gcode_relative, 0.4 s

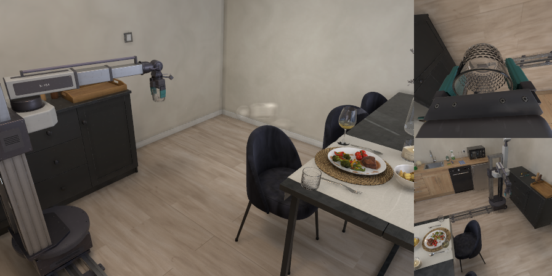R 777 -143 145, 0 0 -100, 0 -100 0, 81. Base. Camera -395 -1715 786, 64 62 -44, 69 -72 0

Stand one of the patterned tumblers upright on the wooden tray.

G91 G1 X0.0 Y0.0 Z0.0 A0.0 B0.0 C0.0 S71.5
M100 (base) -0.1 14.0 0.0
